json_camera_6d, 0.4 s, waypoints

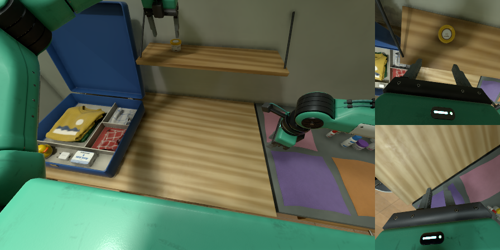R 322 63 531, 3 47 88, 51 -76 39, 30. L -86 -364 549, 4 41 91, 99 11 -10, 80. Base. Head 9 52. Camera 647, 0 -62 -79
{"right": {"position": [0.322, 0.063, 0.531], "rotation": [-0.860, -0.438, 0.263, 0.510, -0.764, 0.394], "gripper": 0.030}, "left": {"position": [-0.086, -0.364, 0.549], "rotation": [0.144, -0.905, 0.401, 0.989, 0.114, -0.098], "gripper": 0.080}, "base": [0.000, 0.000, 0.000], "head": [0.152, 0.899]}

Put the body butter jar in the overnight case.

{"right": {"position": [0.322, 0.063, 0.530], "rotation": [-0.860, -0.439, 0.262, 0.510, -0.764, 0.395], "gripper": 0.030}, "left": {"position": [-0.064, -0.403, 0.577], "rotation": [0.144, -0.905, 0.401, 0.989, 0.114, -0.097], "gripper": 0.080}, "base": [0.000, 0.000, 0.000], "head": [0.149, 0.899]}
